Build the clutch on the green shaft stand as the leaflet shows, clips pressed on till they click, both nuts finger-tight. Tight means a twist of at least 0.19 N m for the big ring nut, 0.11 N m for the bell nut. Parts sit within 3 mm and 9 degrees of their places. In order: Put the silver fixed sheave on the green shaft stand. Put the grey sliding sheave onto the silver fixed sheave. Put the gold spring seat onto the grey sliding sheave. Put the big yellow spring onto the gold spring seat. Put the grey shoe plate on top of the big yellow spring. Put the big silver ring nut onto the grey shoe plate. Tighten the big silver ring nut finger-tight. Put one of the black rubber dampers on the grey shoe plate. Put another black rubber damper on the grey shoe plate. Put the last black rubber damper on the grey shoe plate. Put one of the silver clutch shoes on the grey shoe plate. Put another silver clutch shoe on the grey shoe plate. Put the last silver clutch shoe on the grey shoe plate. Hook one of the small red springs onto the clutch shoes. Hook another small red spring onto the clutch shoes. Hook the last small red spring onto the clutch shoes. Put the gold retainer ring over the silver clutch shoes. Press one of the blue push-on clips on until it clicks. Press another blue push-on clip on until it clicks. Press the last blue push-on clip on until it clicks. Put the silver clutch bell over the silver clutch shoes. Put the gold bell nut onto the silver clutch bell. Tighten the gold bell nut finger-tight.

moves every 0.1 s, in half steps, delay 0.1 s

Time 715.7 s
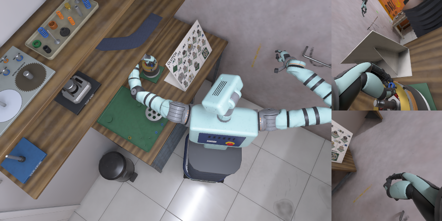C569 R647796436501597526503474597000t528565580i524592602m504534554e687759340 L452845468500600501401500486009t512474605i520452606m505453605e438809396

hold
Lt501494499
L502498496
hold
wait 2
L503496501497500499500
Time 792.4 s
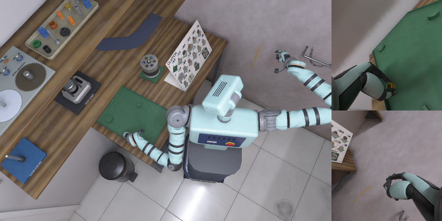C569 R647796436501597526503474597000t528565580i524592602m504534554e687760340 L410883346500600500589500453006t513475604i514450605m505464560e491836294

Lm500500497
hold
Lm500500497
hold
hold
L501476504m500500498
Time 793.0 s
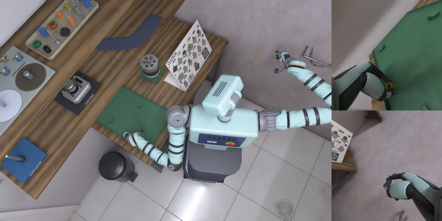C569 R647796436501597526503474597000t528565580i524592602m504534554e687760340 L410883346500600500589500453006t513475604i513450605m505463556e491836294

L503456515
L510456544
L518462574500502500500m500499498e478522524
L522464591500504500500e471530536
L523464595e452518529
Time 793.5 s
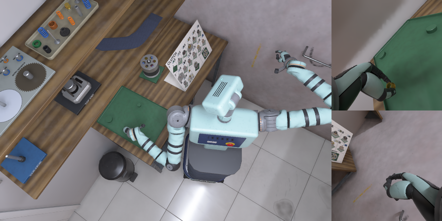C569 R647796436501597526503474596000t528565580i524592602m504534554e687760340 L413874358499600500588501453006t513475604i513450605m506463553e486839298

L526466596499504498500e429496516
L526466596e420496524
L524466594502504499500e432512545
L526466596502504499500
L526466596502504499500
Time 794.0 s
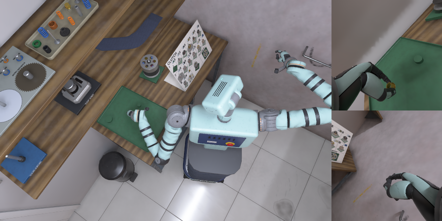C569 R647796436501597526503474597000t528565580i524592602m504534554e687760340 L420865384500600500587500450006t513475604i513450605m506462553e468842309

L526466596500504500500
L526466596500504500500
L524464594500504500500
L526464593500504500500
L526466593502504499500
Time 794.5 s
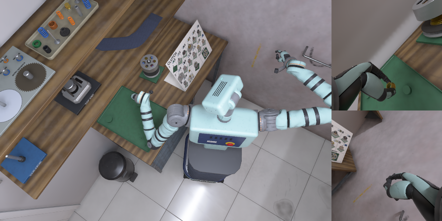C569 R647796436501597526503474597000t528565580i524592602m504534554e687760340 L427857408500600500585500447006t513475604i513450605m506462553e458848331

L524466594502504499500
L526464593500504500500
L526464593500504500500
L527464595501504502500
L526464593501504502500
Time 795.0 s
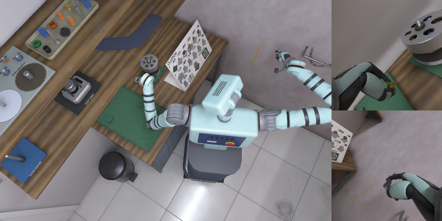C569 R647796436501597526503474597000t528565580i524592602m504534554e687760340 L435847437500600499583500444006t513475604i513450605m506462553e457849368

L525464592502504499500
L525466592502504499500
L526466593503504501500
L525464592503504501500
L524468587503504501500
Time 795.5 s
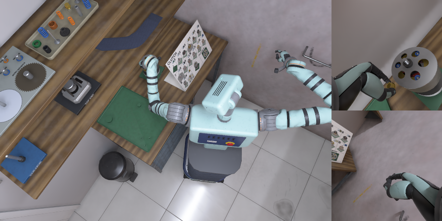C569 R647796436501597526503474597000t528565580i524592602m504534554e687760340 L442838463500600499581500441006t513475604i513450605m506462553e461839394

L519486569
L513504544e492476520
L506506520502502499500
hold
hold
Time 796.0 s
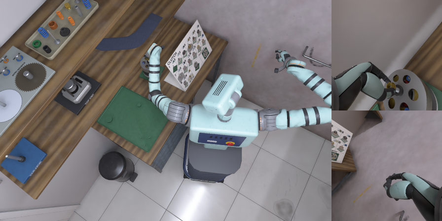C569 R647796436501597526503474597000t528565580i524592602m504534554e687759340 L446836477500600500580500440006t513475604i513450605m506462553e461833401

hold
hold
hold
L501498497
hold
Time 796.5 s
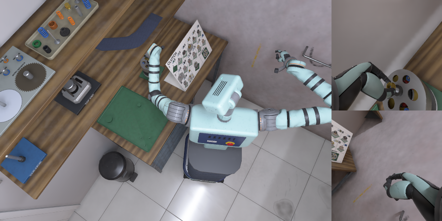C569 R647796436501597526503474597000t528565580i524592602m504534554e687759340 L446837477500600500580500440006t513475604i513450605m506462553e461834400

hold
L501498494499500503500
L501500494499500506500
hold
hold
L499500498
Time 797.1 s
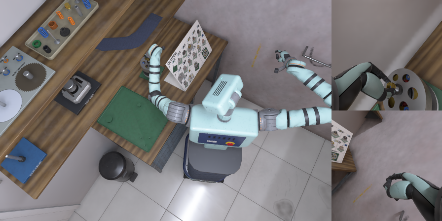C569 R647796436501597526503474597000t528565580i524592602m504534554e687759340 L446837476498600499580502440006t513475604i513450605m506462553e461834400

L499502498
L501504497
L501504497
hold
hold
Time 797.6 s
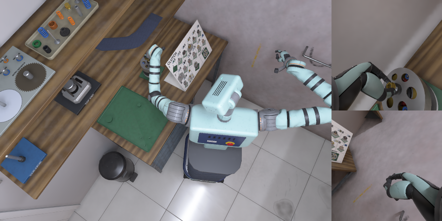C569 R647796436501597526503474597000t528565580i524592602m504534554e687759340 L446838476498600499580502440006t513474604i513450605m506462553e461834399

hold
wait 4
L499504496
L499512496
hold
L499502498500506500500
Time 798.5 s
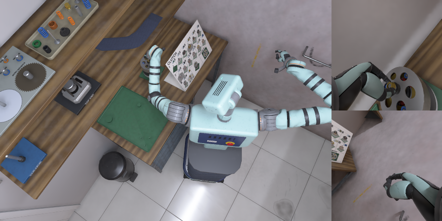C569 R647796436501597526503474597000t528565580i524592602m504534554e687759340 L446840476498600499580502440006t513474604i513449605m506462553e460835398

L501498497500536500500
L499498496500568500500
L499498496501582497500
L499498496501586497500
L501498497502586499500
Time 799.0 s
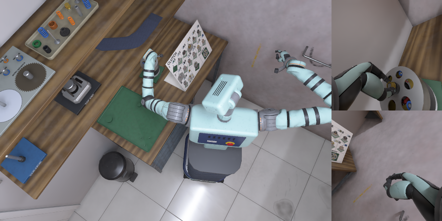C569 R647796436501597526503474597000t528565580i524592602m504534554e687759340 L447841476498600500533501406005t514473604i513449605m506462553e448831389

L501498497500586500500
L501498497499586498500e486484500
L501498497501586497500
L499498496502586499500
L499498496500584500500e503470537
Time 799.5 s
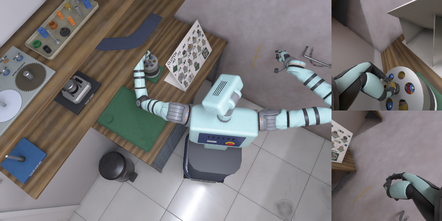C569 R647796436501597526503474597000t528565580i524592602m504534554e687760340 L447841476499600502454501411005t514473604i513449605m506462553e443826389

L501498497500584500500
L501498497500586500500
L501498497500586500500
L501496497500578500500
L501496497500548500500
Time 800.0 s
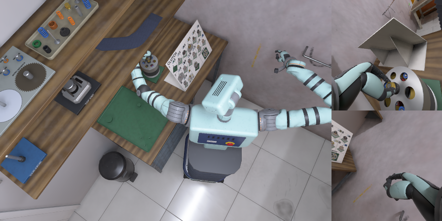C569 R647796436501597526503474597000t528565580i524592602m504534554e687759340 L447841476501600502404502471006t513474604i513449605m506462553e447813404

hold
hold
hold
Lt500496499i501505499
Lt501500500i500501500
Lt500501500i500499500
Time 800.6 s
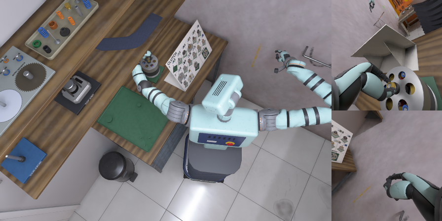C569 R647796436501597526503474597000t528565580i524592602m504534554e687759340 L447841476501600502403502477008t514476604i513447606m506462553e447811406

Lt500502500i500499500
Lt500502500i500498500
Lt500503500i500497500
Li500497500
Li500496500m500500502
Lm500501506
Lt499501501m500502506
L501496497498478501500m500501506
L499496498496438501500t499501500m500500504e487542458
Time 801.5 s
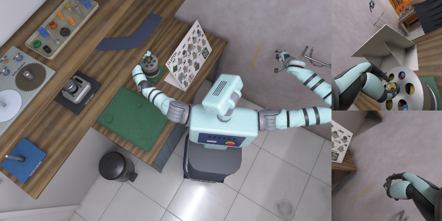C569 R647796436501597526503474597000t528565580i524592602m504534554e687759340 L447841476501600502403501475013t513479605i513442606m506464558e447812405

L497496499497412499500
L499498498500402500500m500500502
L501498497500400500500m500500501e486548440
L501496497502402499500
L502498499502402499500e498528465
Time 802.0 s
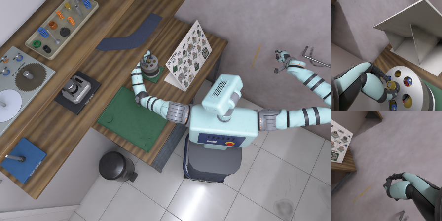C569 R647796436501597526503474597000t528565580i524592602m504534554e687760340 L446841476500600499455499411014t513480604i513442606m506464562e442825389

L502498499500402500500
L502498499500402500500e514516500
L502496499501402502500
L501496497501400502500
L501498497500400500500e557522553
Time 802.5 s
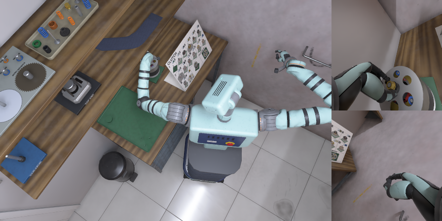C569 R647796436501597526503474597000t528565580i524592602m504534554e687759340 L446841476500600500545500411014t513480604i513442606m506464562e447829390

L502496499500424500500t500496500i500506500
L502496499499464503500
Lt500496500i500506500
Lt500496500i500505499
Li500502499
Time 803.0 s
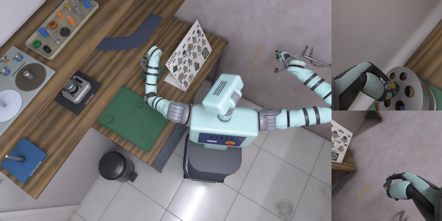C569 R647796436501597526503474597000t528565580i524592602m504534554e687759340 L447840476500600501579501439008t513476604i513447606m506464562e454832396

Lt500496500
Lt500498500i501505499
Lt501491497i502512496m500500499
Lt501485494i503519493m500500497
Lt502483493i504520492
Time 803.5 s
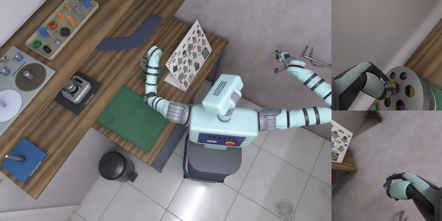C569 R647796436501597526503474597000t528565580i524592602m504534554e687759340 L446841476500600501579501439004t513473604i513448605m506464561e454832396

L501496497500518500500t502484494m500500497
L502498499500554500500m500500497
L502498499499582498500t505484494
L501496497499590498500t508484494i493516493m500500497
L502496499502592499500t511484494i493516492
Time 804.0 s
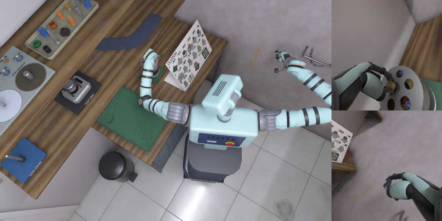C569 R647796436501597526503474597000t528565580i524592602m504534554e687759340 L446841476500600500538500407000t508471603i524453604m506464557e444828388

L502496499502592499500e480486484
L501496497500590500500t513484495m500500498
L498498497500590500500t510483494i500517493
L498498497499590498500i503516494m500499498e504480531
L499498496499590498500t502484494
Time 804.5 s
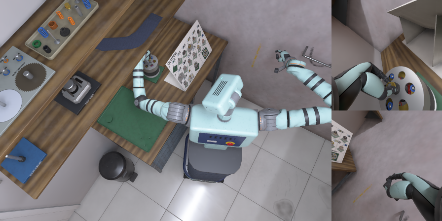C569 R647796436501597526503474597000t528565580i524592602m504534554e687759340 L446841476500600500454500411003t519472604i513449605m506463554e441823389

L502498496499590498500
L502496496500590500500t498486495i503518493
L501496494500570500500
L501496494500534500500
hold
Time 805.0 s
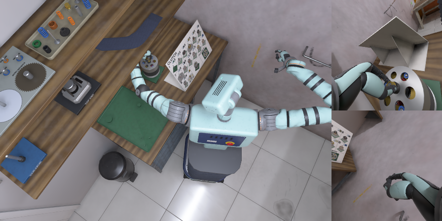C569 R647797437501597526503474597000t528565580i524592602m504534554e687759340 L447841476501600500409501458004t519472604i513449605m506463553e444814401

L499496496t498485495m500499500
hold
hold
Lt499492498i502510497
Lt501500500i500500501m500501500
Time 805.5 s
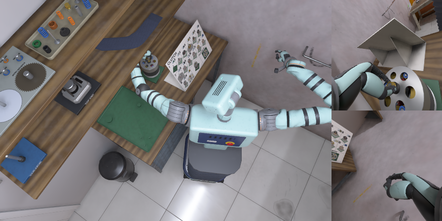C569 R647796436501597526503474597000t528565580i524592602m504534554e687759340 L447841476501600500409501459005t517473604i513448606m506462553e445814402

Lt501501500i500499500
Lt501501500i500499500
L501498497t500502500i500499499
Lt500503499i500498499
Lt498505500i500495499m500500503
Lt496504500
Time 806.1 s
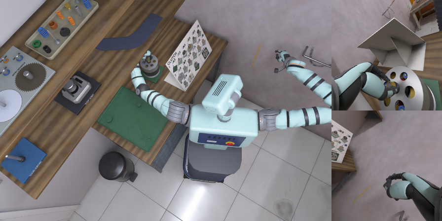C569 R647796436501597526503474597000t528565580i524592602m504534554e687759340 L446841476501600500409501458010t518476604i513444605m506463553e445814402

Li500498500m499500506
Lt497502500m499500505
L501496497500478500500t498501500m500500505
L501498497500436500500m500500502e489540455
L501498497501408502500m500500502
